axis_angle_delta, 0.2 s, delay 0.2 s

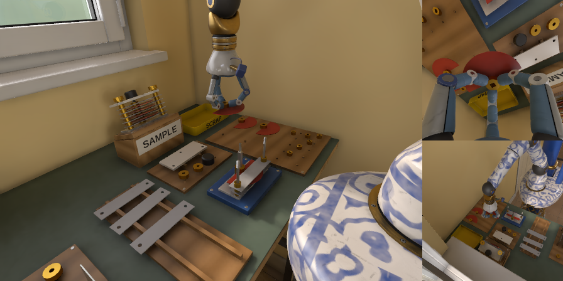R 507 -149 125, 1 0 -100, 87 50 1, 19, tips 0 -17 132, 16 9 132, -15 8 132. Base. Camera 149 348 365, 56 -67 -49, -78 -62 -5

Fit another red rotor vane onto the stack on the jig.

position: -8.2 7.4 0.3; rotation: 0.37 0.93 -0.03 0.8; gripper: 0.4; thumb: 0.0 0.6 -0.4; index: -1.0 -0.5 -0.6; middle: 0.9 -0.4 -0.6
base: 0.0 0.0 0.0
